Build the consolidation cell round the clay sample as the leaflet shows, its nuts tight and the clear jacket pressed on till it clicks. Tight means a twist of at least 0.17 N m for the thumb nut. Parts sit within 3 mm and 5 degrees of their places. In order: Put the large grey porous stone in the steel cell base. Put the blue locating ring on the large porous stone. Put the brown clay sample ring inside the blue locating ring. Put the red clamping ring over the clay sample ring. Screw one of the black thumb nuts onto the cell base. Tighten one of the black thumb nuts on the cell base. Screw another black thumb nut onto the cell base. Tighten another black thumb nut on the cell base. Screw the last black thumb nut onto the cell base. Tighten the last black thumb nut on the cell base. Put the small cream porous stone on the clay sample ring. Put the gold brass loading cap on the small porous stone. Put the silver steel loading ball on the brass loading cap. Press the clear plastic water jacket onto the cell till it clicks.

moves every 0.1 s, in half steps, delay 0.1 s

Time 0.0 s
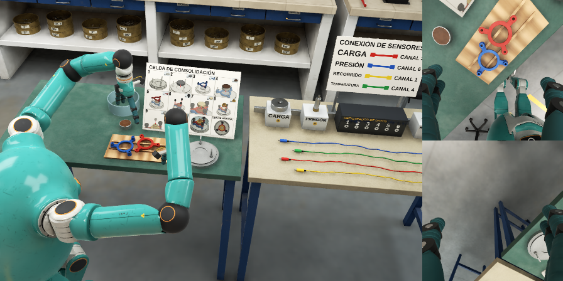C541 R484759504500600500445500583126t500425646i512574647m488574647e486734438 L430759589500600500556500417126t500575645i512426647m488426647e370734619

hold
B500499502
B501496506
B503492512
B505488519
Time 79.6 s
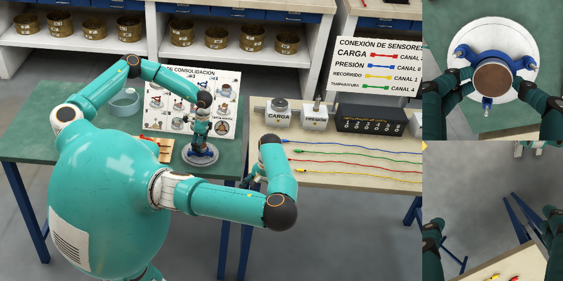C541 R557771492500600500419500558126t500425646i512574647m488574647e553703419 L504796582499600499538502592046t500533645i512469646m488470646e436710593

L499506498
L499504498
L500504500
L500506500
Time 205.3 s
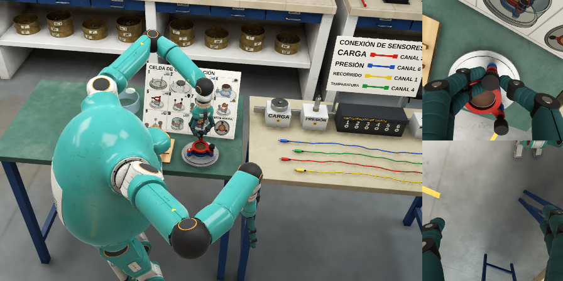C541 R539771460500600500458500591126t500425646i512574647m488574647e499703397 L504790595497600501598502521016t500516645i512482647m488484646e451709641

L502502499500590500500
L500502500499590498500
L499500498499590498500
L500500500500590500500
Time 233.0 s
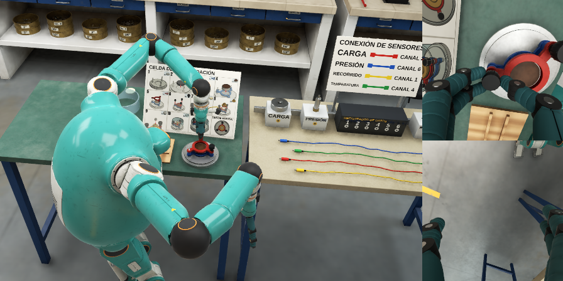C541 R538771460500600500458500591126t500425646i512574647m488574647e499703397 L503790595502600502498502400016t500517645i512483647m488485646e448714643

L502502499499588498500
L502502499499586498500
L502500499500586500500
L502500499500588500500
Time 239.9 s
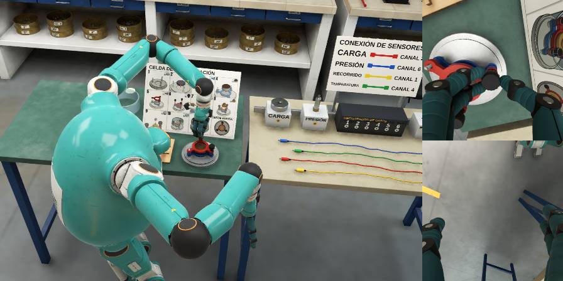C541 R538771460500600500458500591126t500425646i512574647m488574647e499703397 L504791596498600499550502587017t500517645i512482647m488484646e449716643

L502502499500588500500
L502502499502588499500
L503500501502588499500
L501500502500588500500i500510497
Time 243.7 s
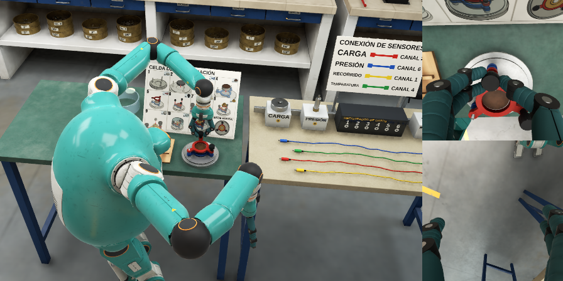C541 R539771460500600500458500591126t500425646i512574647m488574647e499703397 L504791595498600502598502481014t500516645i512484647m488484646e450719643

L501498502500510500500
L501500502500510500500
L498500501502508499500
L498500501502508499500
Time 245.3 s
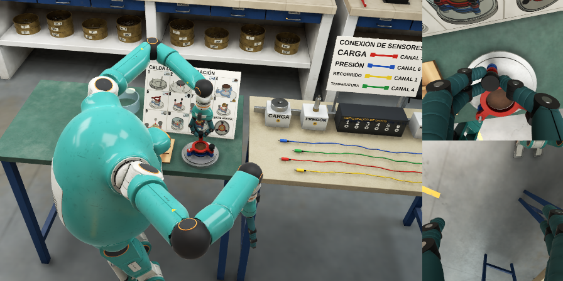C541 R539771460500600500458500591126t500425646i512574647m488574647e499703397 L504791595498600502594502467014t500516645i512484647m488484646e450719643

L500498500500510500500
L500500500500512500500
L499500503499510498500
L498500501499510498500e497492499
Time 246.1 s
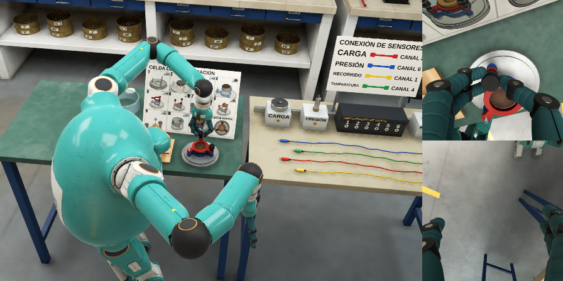C541 R539771460500600500458500591126t500425646i512574647m488574647e499703397 L504791595499600502589502455014t500516645i512484647m488484646e449718643

L500500500500510500500
L498500501500510500500
L500498500500510500500
L500498500500510500500
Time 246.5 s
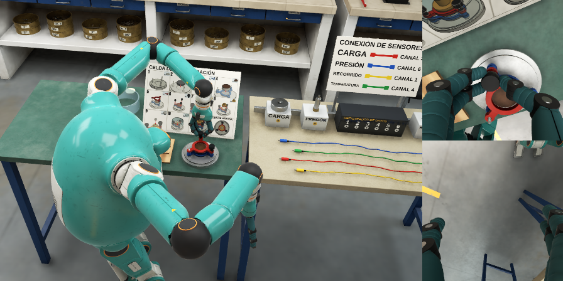C541 R539771460500600500458500591126t500425646i512574647m488574647e499703397 L504791595499600502586502449014t500516645i512484647m488485646e450718643

L500498500500512500500
L500498500500512500500
L500498500500510500500
L500498500499508498500t500476488m500517493
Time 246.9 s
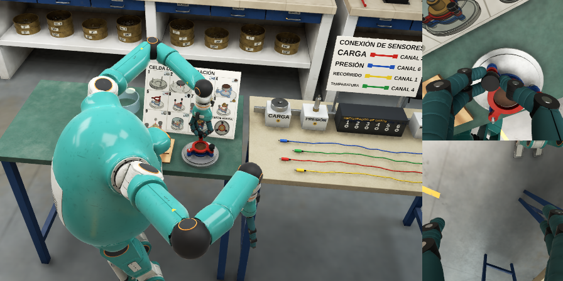C541 R539771460500600500458500591126t500425646i512574647m488574647e499703397 L504791595498600502582503443014t500516645i512484647m488484646e450718643

hold
L500498500502504499500
L500498500500506500500
L500498500500506500500
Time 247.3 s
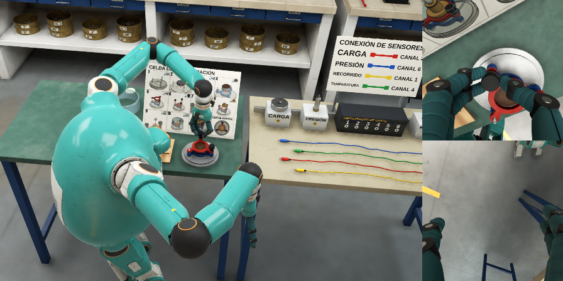C541 R539771460500600500458500591126t500425646i512574647m488574647e499703397 L504791595499600503580502441014t500516645i512484647m488485646e449718643

hold
L500498500500504500500
L500498500500506500500
hold
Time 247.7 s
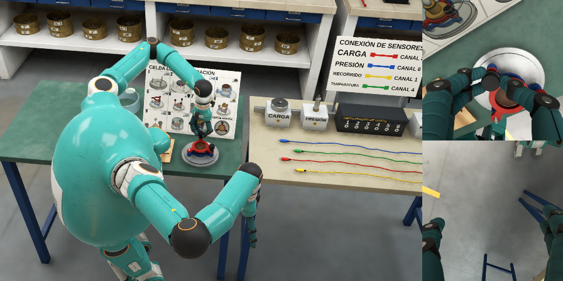C541 R539771460500600500458500591126t500425646i512574647m488574647e499703397 L504791595499600502579502439014t500516645i512484647m488485646e449718643

L500500500500500500500
hold
hold
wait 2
L500500500500506500500
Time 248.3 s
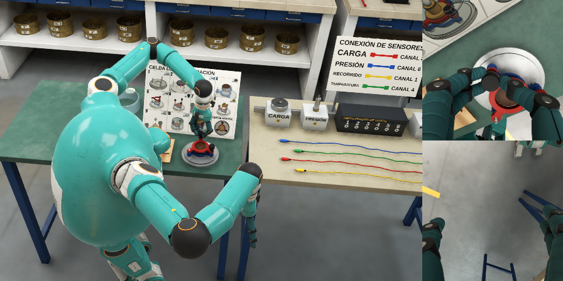C541 R539771460500600500458500591126t500425646i512574647m488574647e499703397 L504791595499600502579502439014t500516645i512484647m488485646e450718643

L500500500500510500500
L500500500500510500500
L500500500500510500500
hold
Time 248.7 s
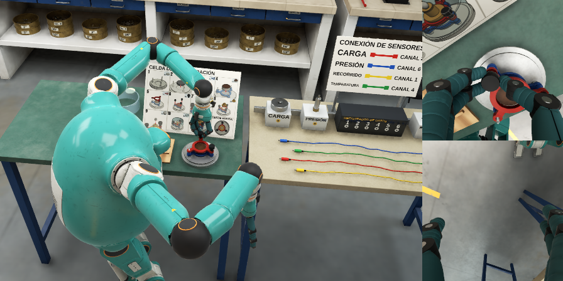C541 R539771460500600500458500591126t500425646i512574647m488574647e499703397 L504791595499600503576502436014t500516645i512484647m488485646e450718643

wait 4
Lt500487495i500511496m500509497
Lt500499500i500501500m500501500
Lt500502500i500499500m500499500
Lt500503500i500498500m500497500
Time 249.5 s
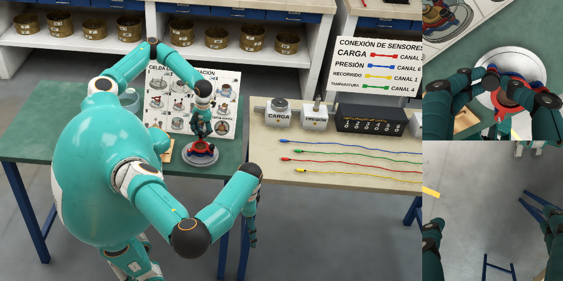C541 R538771460500600500458500591126t500425646i512574647m488574647e499703397 L504791595499600503575502434015t500516646i512483647m488484646e450718643

Lt500503500i500497500m500496500
Lt500508499i500492499m500491500
Lt500513499i500487499m500484500
Lt500511500i500490500m500488501
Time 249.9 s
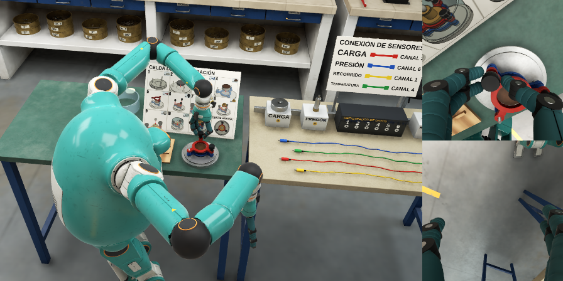C541 R539771460500600500458500591126t500425646i512574647m488574647e499703397 L504791595499600503574502433024t500521646i512480647m488480646e450719643

Lm500494500
Li500498500
Lm500501500
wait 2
L500480500
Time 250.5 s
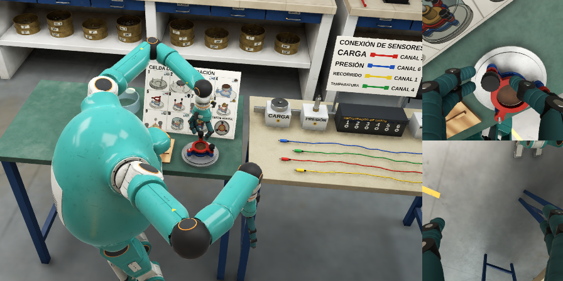C541 R539771460500600500458500591126t500425646i512574647m488574647e499703397 L504791595499600503574502433044t500531646i512470646m488470646e450719643

L500458500
L500450500
L498450501
L495444513500504500500
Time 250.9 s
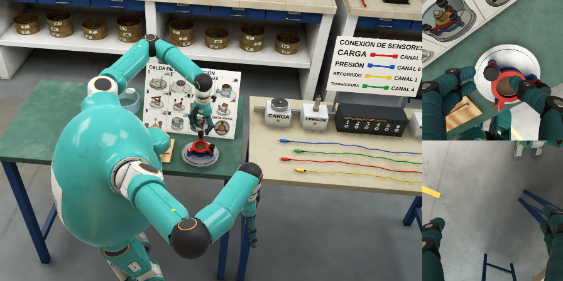C541 R539771460500600500458500591126t500425646i512574647m488574647e499703397 L503782595499600503574502433044t500531646i512470646m488470646e449715643

L491440526497508499500
L486436532497508499500
L484434530498508501500
L484434530498508501500
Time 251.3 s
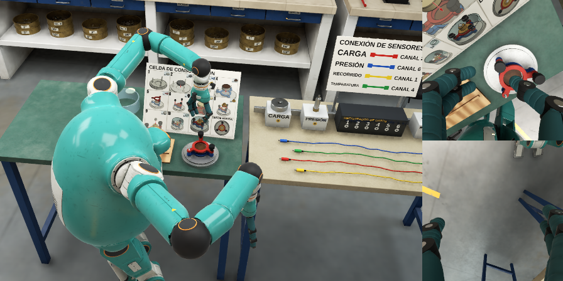C541 R538771460500600500458500591126t500425646i512574647m488574647e499703397 L501769600500600501571501429044t500531646i512470646m488470646e443709645

L487432531498508501500
L486432532500508500500e468470503
L486436532500508500500
L476450536498506501500
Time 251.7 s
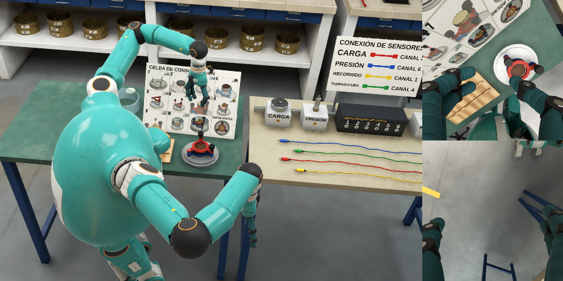C541 R539771460500600500458500591126t500425646i512574647m488574647e499703397 L498754607500600500566500425044t500531646i512470646m488470646e435703646

L469464543498506501500
L464470547500506500500
L464470547500504500500
L464470547500504500500
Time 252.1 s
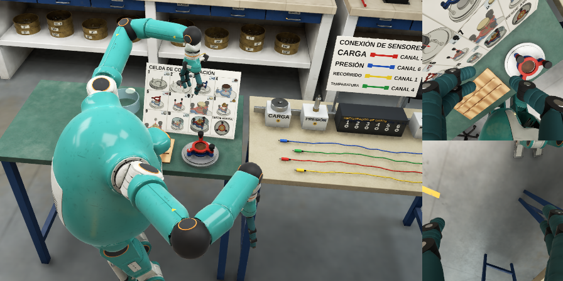C541 R539771460500600500458500591126t500425646i512574647m488574647e499703397 L491746616500600500563500422044t500531646i512470646m488470646e426701647

L464470547500506500500
L465468548501506502500
L465468548501506502500
L466470545
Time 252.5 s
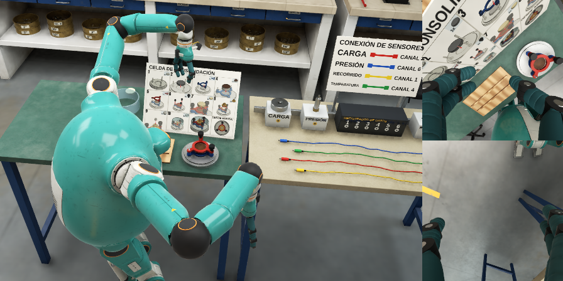C541 R539771460500600500458500591126t500425646i512574647m488574647e499703397 L483739627500600500560500420044t500531646i512470646m488470646e415700648

L466470545500504500500
L466470545500506500500
L464472547500506500500e465492495
L461484553501504502500
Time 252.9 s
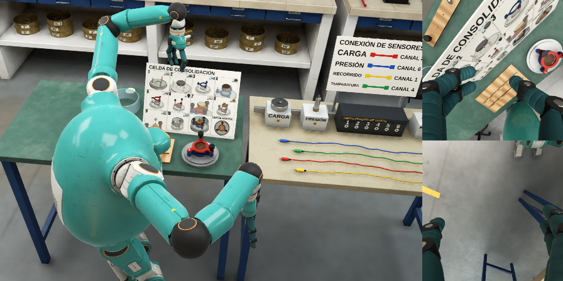C541 R539771460500600500458500591126t500425646i512574647m488574647e499703397 L476732637500600499556499417044t500531646i512470646m488470646e407699648

L460494562503504501500
L459504564501504502500
L459502564500504500500
L461502566500504500500
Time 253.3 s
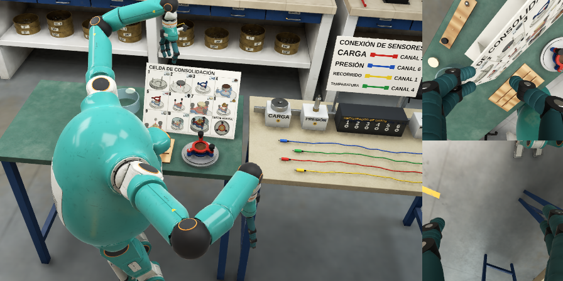C541 R539771460500600500458500591126t500425646i512574647m488574647e499703397 L467731650500600500554500416044t500531646i512470646m488470646e398700647

L462500568502506499500
L461502566
L461502566501504502500
L461502566501504502500
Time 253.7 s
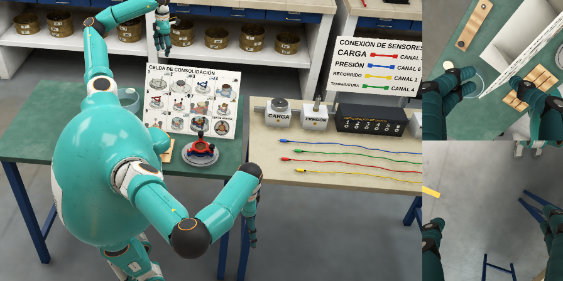C541 R539771460500600500458500591126t500425646i512574647m488574647e499703397 L458731665500600500551500414044t500531646i512470646m488470646e392700646

L461500566501504502500
L459502564500504500500
L463506559502504499500
L475528544503504501500
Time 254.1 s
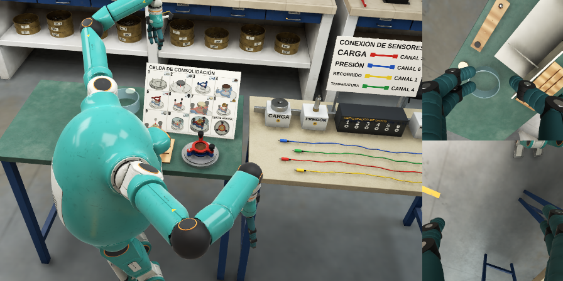C541 R539771460500600500458500591126t500425646i512574647m488574647e499703397 L449732679500600499548499412044t500531646i512470646m488470646e390701645

L488552528503504501500
L493560522500504500500
L493560522500504500500
L493560522500504500500
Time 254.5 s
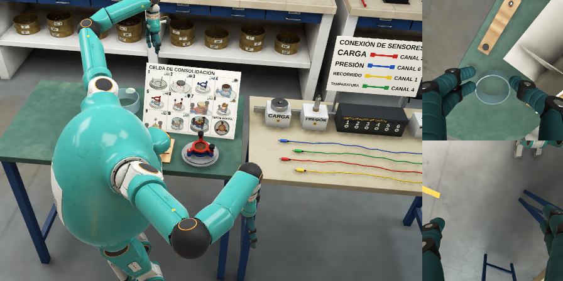C541 R539771460500600500458500591126t500425646i512574647m488574647e499703397 L446742686500600500545500411044t500531646i512470646m488470646e387702645

L493560522500504500500
L493560522502504499500
L494562519502504499500
L494568512
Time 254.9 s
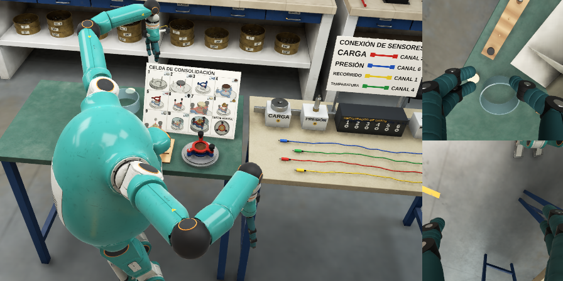C541 R539771460500600500458500591126t500425646i512574647m488574647e499703397 L445756691500600500542500409044t500531646i512470646m488470646e386704645

L496574505
L498576501
L500578500
L500578500
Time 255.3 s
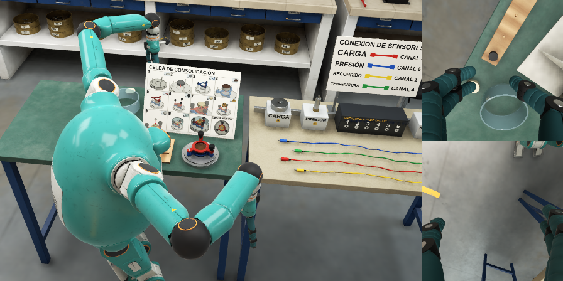C541 R539771460500600500458500591126t500425646i512574647m488574647e499703397 L444772692500600500542501409044t500531646i512470646m488470646e386705646

L500576500
L500564500
L498548501
L500534500
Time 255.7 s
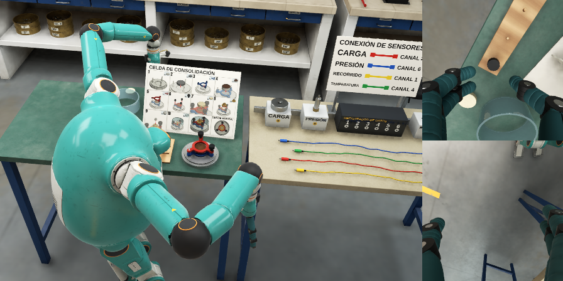C541 R539771460500600500458500591126t500425646i512574647m488574647e499703397 L444787692500600500542500409044t500531646i512470646m488470646e388708647

L500526500
L503518501e508498502
L501514502
hold
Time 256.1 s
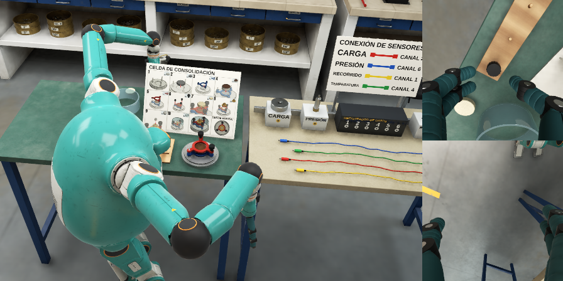C541 R538771460500600500458500591126t500425646i512574647m488574647e499703397 L444793692500600500542501409044t500531646i512470646m488470646e389709648

hold
hold
L501512497
L501524497
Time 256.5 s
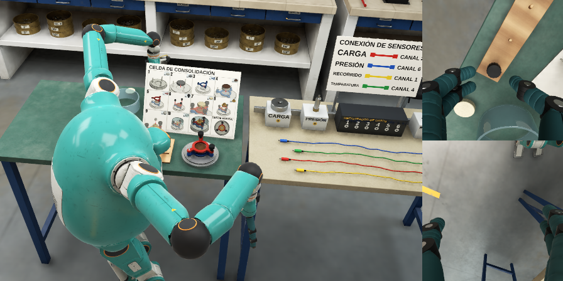C541 R538771460500600500458500591126t500425646i512574647m488574647e499703397 L444793692500600501542501409044t500531646i512470646m488470646e390709648

L502530496
L501530494
L502524496
L499518498
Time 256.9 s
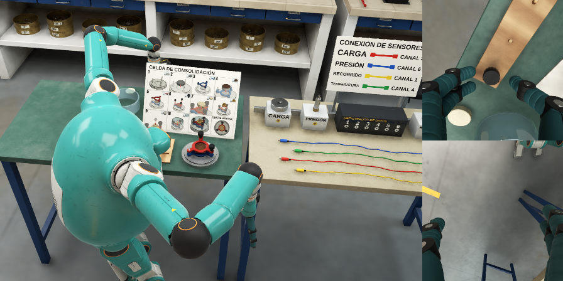C541 R539771460500600500458500591126t500425646i512574647m488574647e499703397 L445800691500600500542500409044t500531646i512470646m488470646e391711649

L500514500
L500510500
L500506500
L500502500
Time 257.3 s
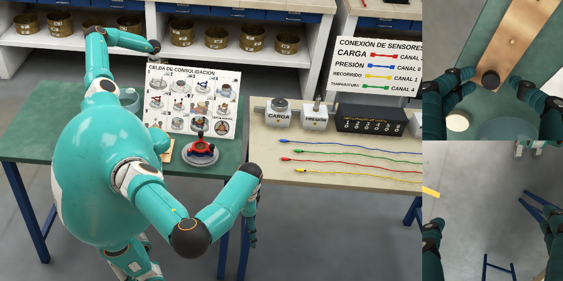C541 R539771460500600500458500591126t500425646i512574647m488574647e499703397 L445802691500600500542501409044t500531646i512470646m488470646e392712649

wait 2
Lt500495500i500505500m500505500
hold
L501498502t500495500
Lt500495500i500505500m500505500
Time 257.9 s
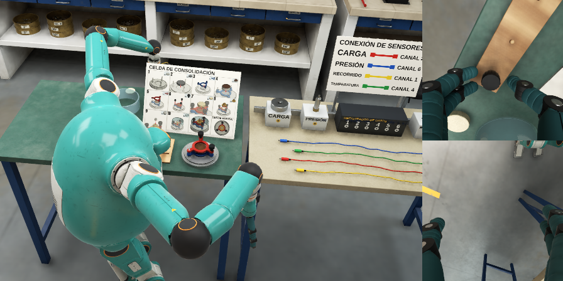C541 R539771460500600500458500591126t500425646i512574647m488574647e499703397 L445803691500600501542501409037t500527646i512473646m488473646e392712649

Lt500495500i500505500m500505500
Lt500495500
Lt500495500i500505500m500505500
Lt500495500i500505500m500505500
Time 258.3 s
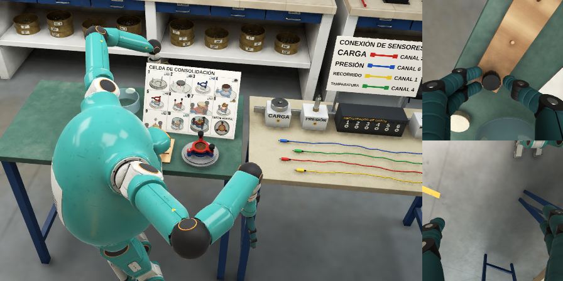C541 R539771460500600500458500591126t500425646i512574647m488574647e499703397 L445802691500600501542501409027t500522646i512478646m488478646e392712649

Lt500495500
Lt500495500i500505500m500505500
Lt500499500i500505500m500505500
Lt500499500i500501500m500501500
Lt500495498i500502499m500502499
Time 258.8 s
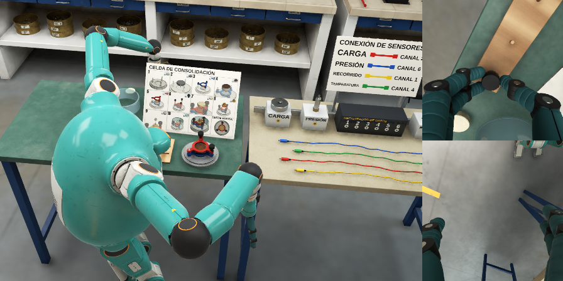C541 R539771460500600500458500591126t500425646i512574647m488574647e499703397 L445802691500600501542501409018t500518646i512483647m488483647e392712649

Lt500491496i500504498m500503498
Lt500490496i500505498m500505498
Li500506498m500506498
Lt500493498i500507498
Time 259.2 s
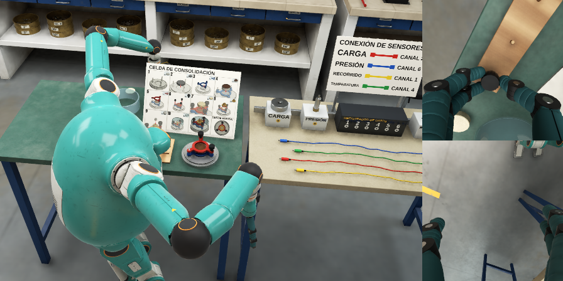C541 R539771460500600500458500591126t500425646i512574647m488574647e499703397 L445802691500600501542501409017t500516645i512482647m488483646e392712649

hold
hold
hold
hold
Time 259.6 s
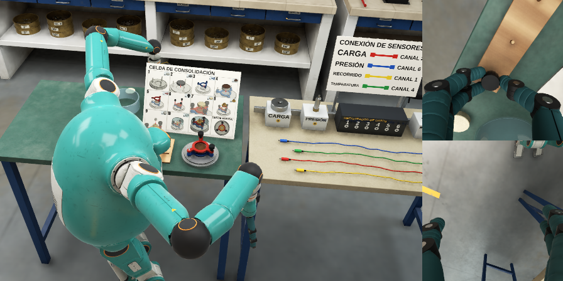C541 R539771460500600500458500591126t500425646i512574647m488574647e499703397 L445802691500600501542501409017t500517645i512483647m488483646e392712649

hold
L499494498
L501488497
L502486499
L500486500
L498486501
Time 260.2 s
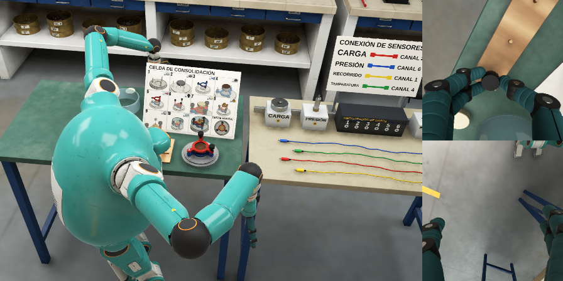C541 R539771460500600500458500591126t500425646i512574647m488574647e499703397 L445800691500600501542501409016t500517645i512483647m488483646e391711649

L498486501
L498486501
L500486500
hold
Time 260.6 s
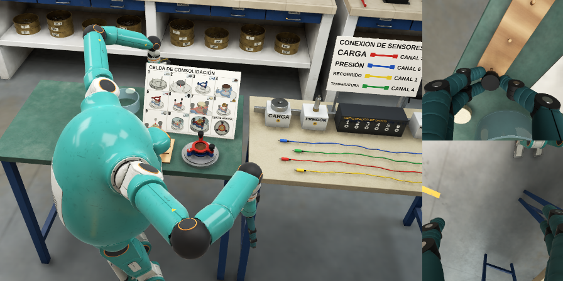C541 R539771460500600500458500591126t500425646i512574647m488574647e499703397 L445797691500600501542501409016t500517645i512483647m488483646e390710648

hold
L500500500
hold
L500494500
L499462498500492500500
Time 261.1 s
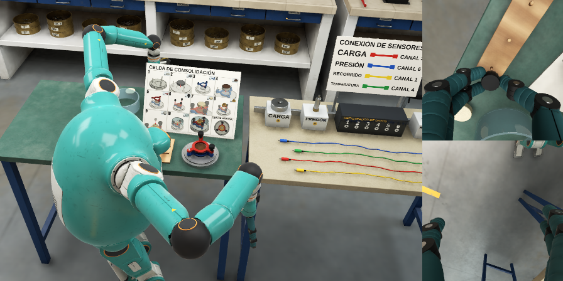C541 R539771460500600500458500591126t500425646i512574647m488574647e499703397 L445796691500600500542501409016t500517645i512483647m488483646e390710648

L501430497500482500500
L498416497500476500500
L498418497498476501500
L498418497498478501500
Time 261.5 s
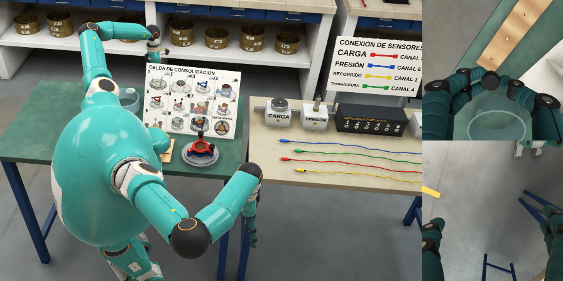C541 R539771460500600500458500591126t500425646i512574647m488574647e499703397 L444781690500600501554501416016t500517645i512483647m488483646e387707646

L499418498500478500500
L500416500500476500500
L502418499498476501500
L503418498498478501500
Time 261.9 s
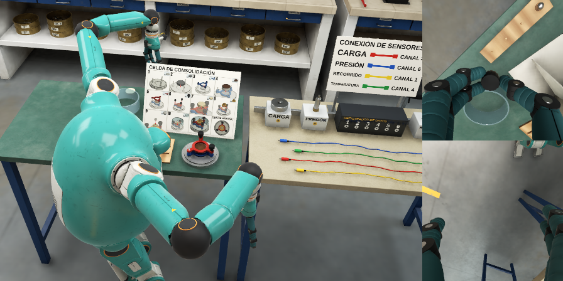C541 R538771460500600500458500591126t500425646i512574647m488574647e499703397 L444763690500600500568500426016t500517645i512483647m488483646e385704645

L505420497500478500500
L508426490500474500500
L511432480500472500500
L515436475500470500500
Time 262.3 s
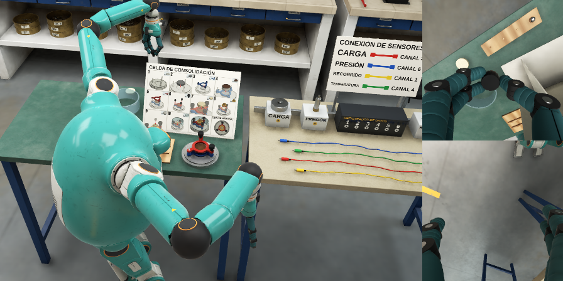C541 R539771460500600500458500591126t500425646i512574647m488574647e499703397 L445746688500600500580500440016t500516645i512483647m488483646e386703645

L515438475500470500500
L514440478498470501500
L515444475498470501500
L523466460500470500500
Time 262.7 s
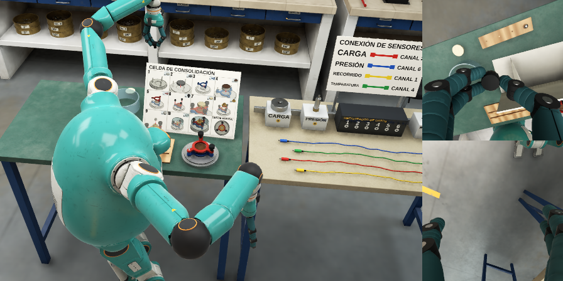C541 R539771460500600500458500591126t500425646i512574647m488574647e499703397 L449732683500600500592500460016t500516645i512483647m488483646e389702645

L529490444500470500500
L529500436500468500500
L528500435500468500500
L528500435498470501500
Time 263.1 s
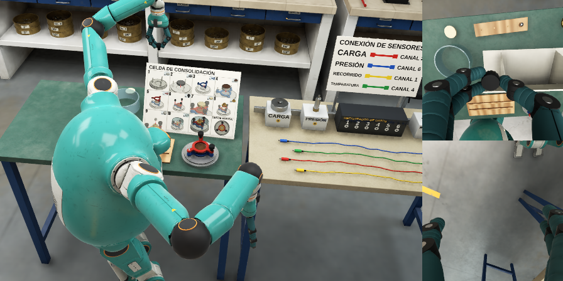C541 R539771460500600500458500591126t500425646i512574647m488574647e499703397 L455730671500600501599500483016t500516645i512483647m488483646e390701646

L529500436498470501500
L530500438499470498500e510492500
L530500438499470498500
L530502438500468500500
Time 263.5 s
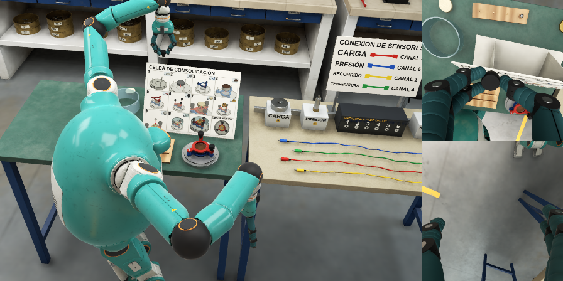C541 R539771460500600500458500591126t500425646i512574647m488574647e499703397 L461729657500600500600500505016t500516645i512483647m488483646e392700646

L533508438498468501500
L532500437497470499500
L531498435499470498500e528490502
L526510436500472500500
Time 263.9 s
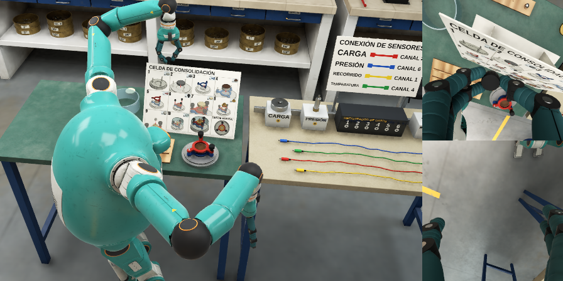C541 R539771460500600500458500591126t500425646i512574647m488574647e500703397 L468730643500600500596500528016t500516645i512483647m488483646e397700647

L523526435500476500500
L522536434498476501500
L522536434497476499500
L521536435499478498500
